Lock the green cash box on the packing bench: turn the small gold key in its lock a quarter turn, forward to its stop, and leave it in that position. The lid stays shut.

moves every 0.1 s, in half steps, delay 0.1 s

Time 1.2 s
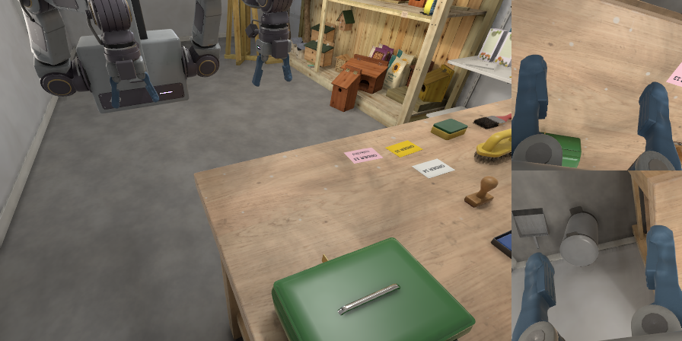C537 R431567406500600500593500538072e376513443 L511562426500600500593500537072e471511482

hold
B500501496
B498504487
B496508474
B495513461
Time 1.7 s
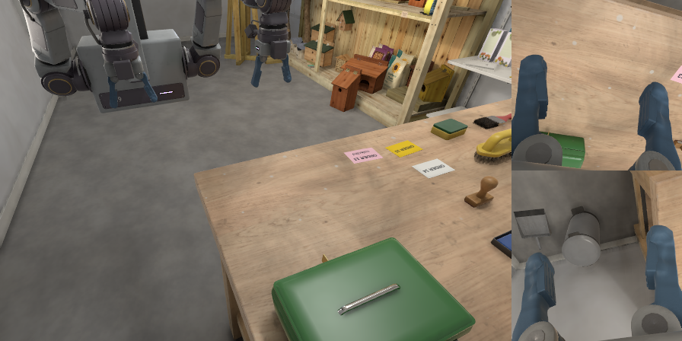C537 R429567406500600500594500534072e375513445 L510562423500600500594500534072e472511480

B494517450
B493519441
B493521434
B492524429
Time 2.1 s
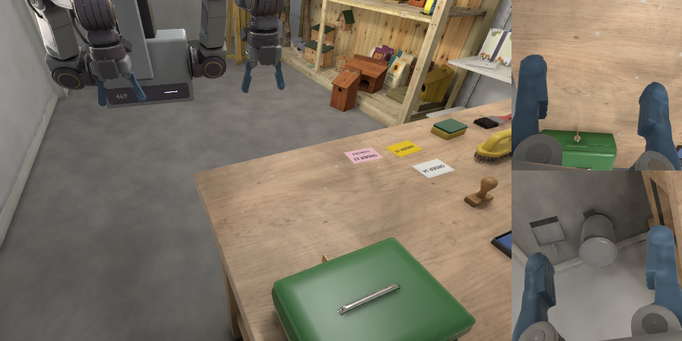C537 R420567408500600500599500517072e374513455 L502562410500600500599500517072e475511473

B492525426
B492524425
B492523427
B492522431
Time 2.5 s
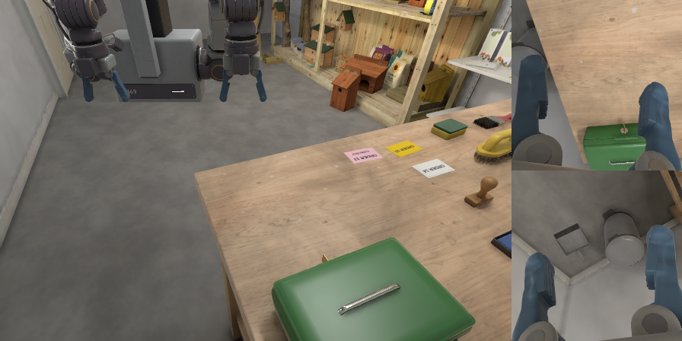C537 R409567413500600500600500494072e375513469 L490562396500600500600500494072e478511464

B493521438
B494518447
B495514457
B496510469
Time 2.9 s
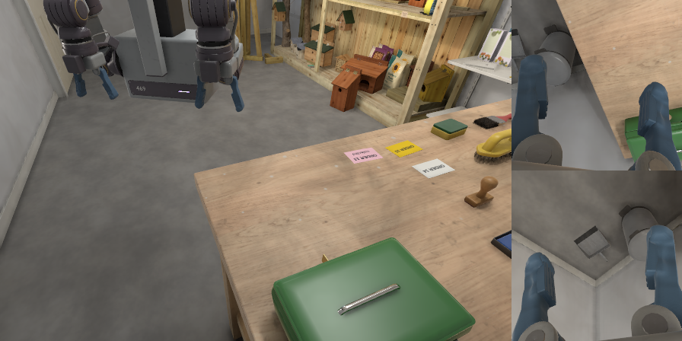C537 R402567417500600500598500478072e378513479 L480562388500600500597500478072e478511456

B498506482
B499502493
hold
hold
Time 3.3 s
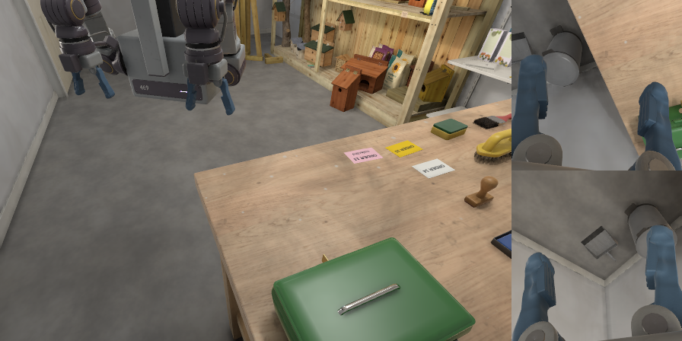C537 R401567419500600500597500475072e379513481 L477562386500600500597500474072e478511455

hold
hold
hold
L516510495500508494500
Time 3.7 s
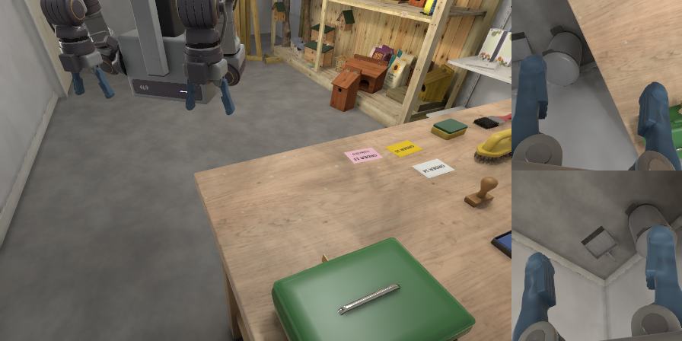C537 R401567419500600500597500475072e379513481 L477562386500600500597500474072e478511455

L536520486500520485500
L557532478502534475500
L572540471503544465500
L585546464503556457500
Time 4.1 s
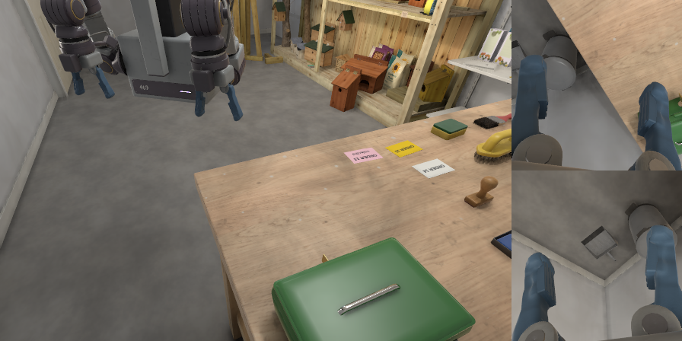C537 R401567419500600500597500475072e379513481 L485566383511599500591490460072e474513452

L595552459501564450500
L602556450502574442500
L604558443503580438500
L604558437503588432500
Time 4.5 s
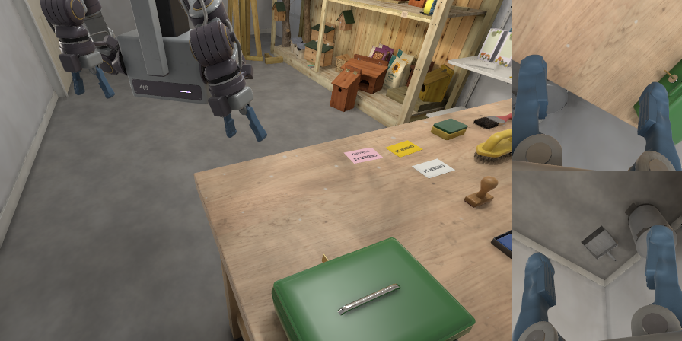C537 R401567419500600500597500475072e379513481 L500575376537593492564468430072e464520444

L602558430503592430500
L597556426503594425500
L590556422503596425500
L579554422501596425500
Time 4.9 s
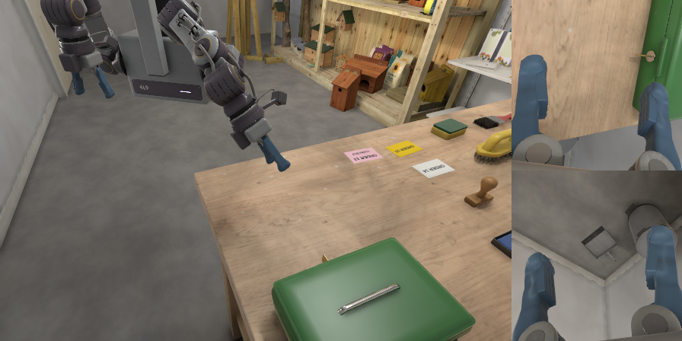C537 R401567419500600500597500475072e379513481 L516585364559574468507456410072e454532435

L568552423501596425500
L558548424502594427500
L547544425502590429500
L536542432502584435500
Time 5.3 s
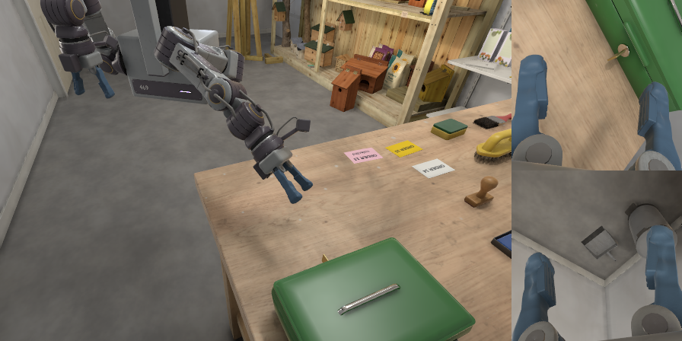C537 R401567419500600500597500475072e379513481 L527593351559551438447467422072e454546427

L526538439500576441500
L516534449500568448500
L510530455499560456500
L503524463501548465500
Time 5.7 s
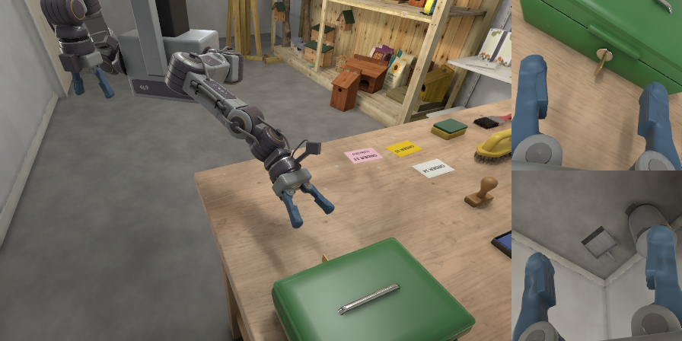C537 R401567419500600500597500475072e379513481 L530599342544536418414489450072e460558421

L502518473500536473500
L499512483499524483500
L501506492
hold
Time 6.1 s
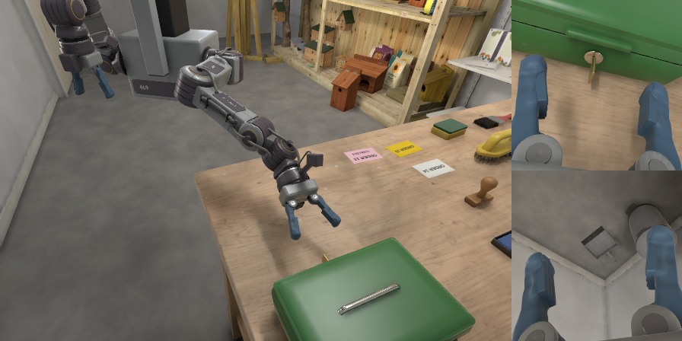C537 R401567419500600500597500475072e379513481 L530601339534531411407500464072e463563420

hold
hold
L502514492500498500487
L507528483500498500474
L511540472500496500500
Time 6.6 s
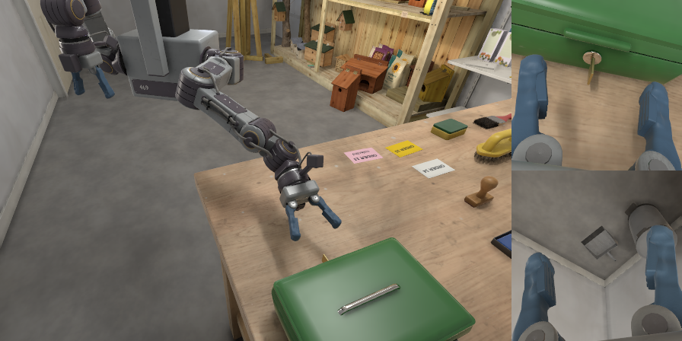C537 R401567419500600500597500475072e379513481 L530602338534531411406500465072e465564419

L513544464500496500463
L515540459
L515534459500498500465
L513526464
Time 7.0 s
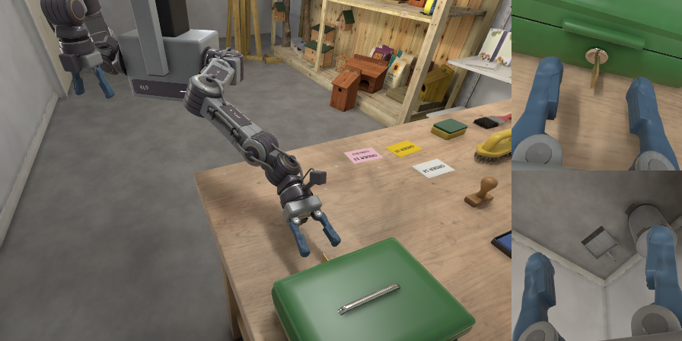C537 R401567419500600500597500475072e379513481 L533609332535531412407500463041e471570418

L510518474
L507510485
hold
hold
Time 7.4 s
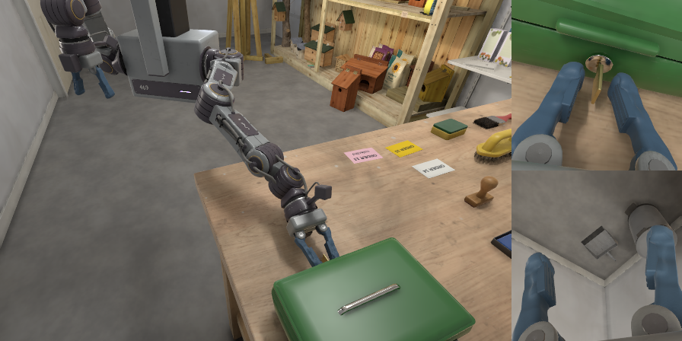C537 R401567419500600500597500475072e379513481 L534612328536531412407500463020e475572417

L501500498500500500480
hold
hold
hold
hold
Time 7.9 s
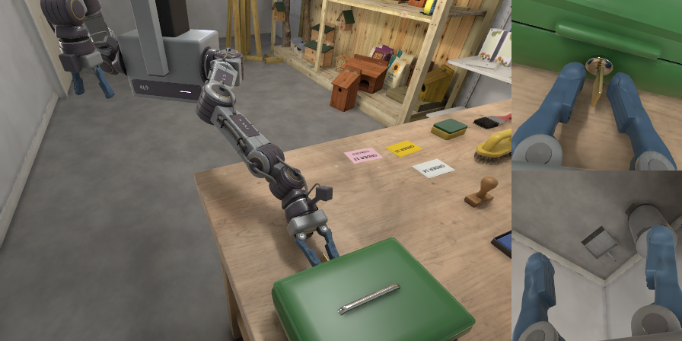C537 R401567419500600500597500475072e379513481 L534612327536531412407500463011e475573417

hold
hold
hold
hold
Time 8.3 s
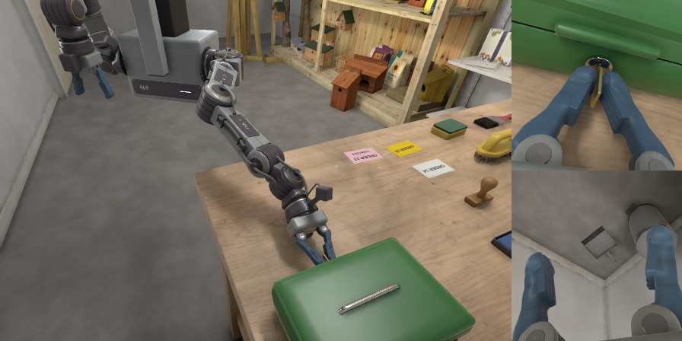C537 R401567419500600500597500475072e379513481 L534612327535531412407500463002e475573417

hold
L500502500491492520500
L500502500482484543500
L500502500471474571500
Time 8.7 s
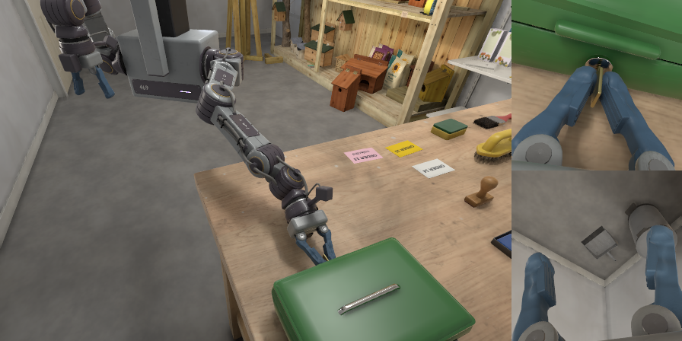C537 R401567419500600500597500475072e379513481 L534612327536531412408494461002e476572417

L500502500463468589500
L501502503458462604500
L501502503457460610500
L501502503457460610500
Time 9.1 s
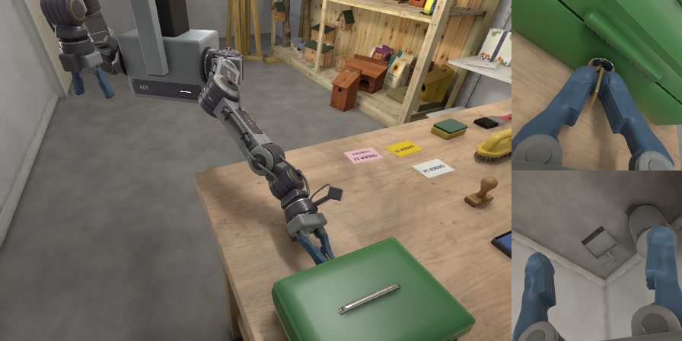C537 R401567418500600500597500475072e379513481 L534612327536531412431445453002e481565417

L501502503458462604500
L501500503464466593500
L501500503469472578500e541474509
L501500503476478562500
